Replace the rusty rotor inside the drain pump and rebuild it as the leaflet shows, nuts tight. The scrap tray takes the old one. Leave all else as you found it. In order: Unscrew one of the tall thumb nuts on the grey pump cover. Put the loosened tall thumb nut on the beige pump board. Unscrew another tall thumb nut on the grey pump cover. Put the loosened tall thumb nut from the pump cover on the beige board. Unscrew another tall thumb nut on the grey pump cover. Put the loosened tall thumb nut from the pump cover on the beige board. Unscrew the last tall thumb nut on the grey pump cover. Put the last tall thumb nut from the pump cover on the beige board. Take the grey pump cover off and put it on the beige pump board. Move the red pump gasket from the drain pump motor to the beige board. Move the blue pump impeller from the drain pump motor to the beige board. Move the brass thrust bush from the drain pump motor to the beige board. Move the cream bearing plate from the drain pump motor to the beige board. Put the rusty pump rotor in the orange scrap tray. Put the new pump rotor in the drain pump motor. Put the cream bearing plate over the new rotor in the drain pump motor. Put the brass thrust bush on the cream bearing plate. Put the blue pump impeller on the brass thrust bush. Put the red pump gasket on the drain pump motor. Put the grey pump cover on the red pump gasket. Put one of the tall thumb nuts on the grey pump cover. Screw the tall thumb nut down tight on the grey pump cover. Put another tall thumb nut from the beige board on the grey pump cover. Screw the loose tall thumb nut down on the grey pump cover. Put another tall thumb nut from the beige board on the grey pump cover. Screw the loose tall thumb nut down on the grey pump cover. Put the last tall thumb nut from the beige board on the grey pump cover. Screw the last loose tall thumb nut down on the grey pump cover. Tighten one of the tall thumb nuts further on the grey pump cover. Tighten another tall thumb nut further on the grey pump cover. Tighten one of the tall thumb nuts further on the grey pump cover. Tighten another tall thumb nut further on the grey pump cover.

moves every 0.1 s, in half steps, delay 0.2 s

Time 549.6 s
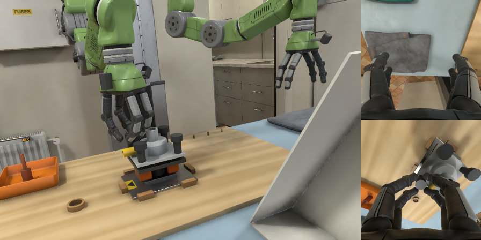C514 R468540390500600500593500462010t518487646i518513646m482513647r482486647e434498456 L591531459500600500408500460126t518574647i518426647m482426647r482574647e534487508

hold
hold
hold
R497498502
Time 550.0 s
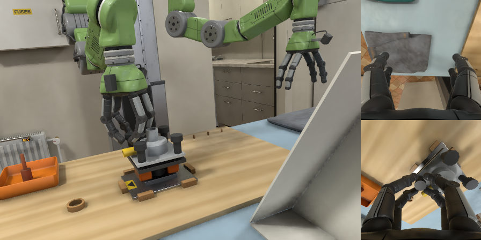C514 R468540390500600500593500464010t518487646i518513646m482513647r482486647e434498457 L590530459500600500408500460126t518574647i518426647m482426647r482574647e534487508

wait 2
Rt500501500i500499500m500498500r500502500
Rt500505500i500496500m500495500r500505500
Rr500505500
Rt500505500i500496500m500495500r500505500
Rt500505500i500496500m500495500r500505500
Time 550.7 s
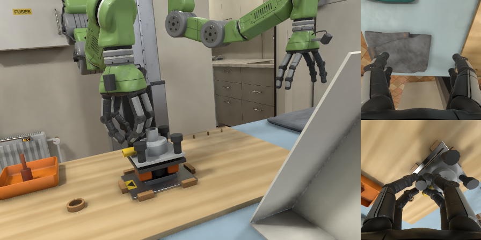C514 R468540390500600500593500464003t518491646i518510646m482509647r482490647e434498457 L590530459500600500408500460126t518574647i518426647m482426647r482574647e534487508

Rt500505500i500496500m500495500r500505500
Ri500495500
R497500502500516500500t500509496i500486494m500485493r500515493
R498500501500540500500t500518490i500474485m500473484r500527484
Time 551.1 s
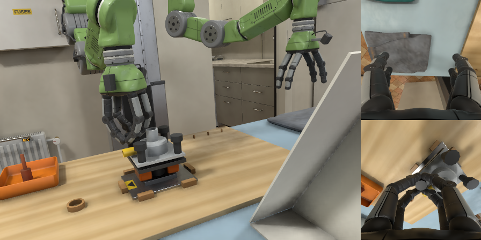C514 R468539390500600500593500464000t518494647i518508647m482507647r482493648e434498457 L590530459500600500408500460126t518574647i518426647m482426647r482574647e534487508

R498500501500570500500t500524485i500467478m500466477r500534477
R498500501500596500500t500526484i500464475m500463474r500537474
R498498501500610500500t500528481i500461471m500459469r500540470
R497498502500612500500t500531478i500458466m500456464r500543465
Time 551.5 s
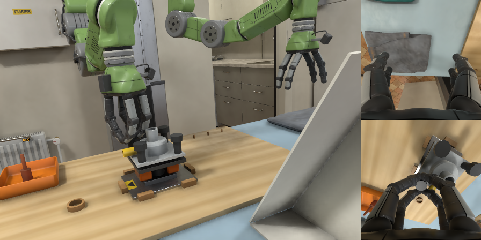C514 R468540390500600500564500424000t518496646i518505646m482505647r482496646e434499456 L590531459500600500408500460126t518574647i518426647m482426647r482574647e534487508

R497498502500612500500t500534475i500455461m500453459r500545460
R498498501500610500500
R497498500500576500500
hold
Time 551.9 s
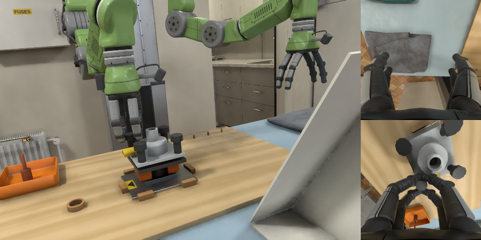C514 R468540390500600501485501401000t519496646i518505646m482505646r482497646e435502456 L591531459500600500408500460126t518574647i518426647m482426647r482574647e534487508

Rt500530478i500459467m500457465r500541466
R498498501500500500500t500527483i500464474m500461472r500537473
Rt500527482i500463473m500461471r500537472
Rt500525484i500466476m500463474r500535475
Rt500519488i500472482m500470480r500528481
Rt500504496i500491494m500489493r500509494
Rt500491500i500508500m500507499r500491500
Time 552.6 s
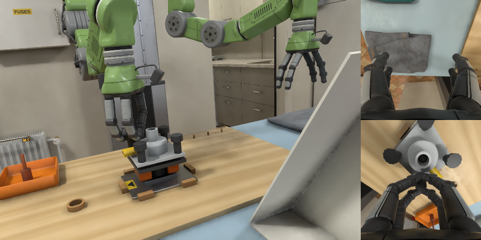C514 R468540390500600501473501404000t519495646i518505646m482506646r482496646e435502455 L590531459500600500408500460126t518574647i518426647m482426647r482574647e534487508

Rt500489501i500512501m500511500r500488500
Rr500489501
hold
hold
Ri500501500
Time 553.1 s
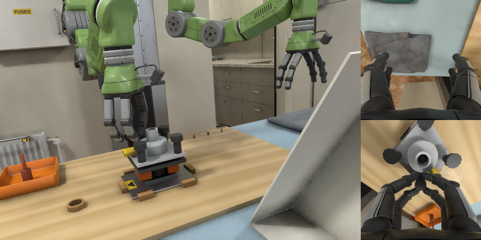C514 R468540390500600501473501404014t519485647i518515646m482515646r482485646e435502455 L590530459500600500408500460126t518574647i518426647m482426647r482574647e534487508

R497496502
R497490502
R498484501
R498480501
